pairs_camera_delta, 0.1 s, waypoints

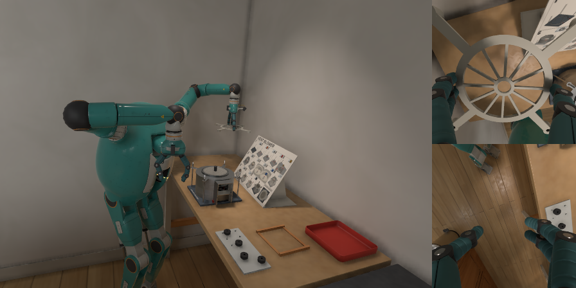R -164 123 1009, -7 96 25, 99 4 11, 66, tips 0 -42 145, 12 41 146, -12 41 146. L 102 -111 1700, -6 96 26, 10 26 -96, 126, tips 0 81 142, 12 -78 144, -12 -78 144. Base. Camera 615, 8 -96 -25

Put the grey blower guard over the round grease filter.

R: position x=+0 y=+1 z=+0 rotation rx=+0.1 ry=-0.3 rz=+0.1 grip=+1 thumb thumb_x=+0 thumb_y=+0 thumb_z=+0 index index_x=+0 index_y=+0 index_z=+0 middle middle_x=+0 middle_y=+0 middle_z=+0 | L: position x=-26 y=-27 z=-70 rotation rx=-0.5 ry=+10.6 rz=+3.4 grip=-1 thumb thumb_x=+0 thumb_y=-9 thumb_z=+4 index index_x=+0 index_y=+8 index_z=+3 middle middle_x=+0 middle_y=+5 middle_z=+2 | base forward=+0 left=+0 turn_left=+0.0
